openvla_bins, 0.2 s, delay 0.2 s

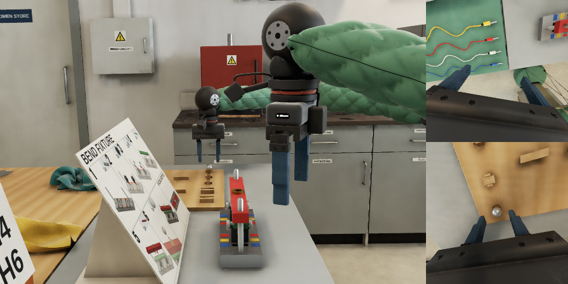R -14 58 1539, 2 98 19, -100 2 2, 51. L 115 60 639, 2 98 19, 40 -19 90, 110. Camera 420, -2 -98 -20

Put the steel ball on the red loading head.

128 128 128 128 128 128 118 128 128 128 128 128 128 255
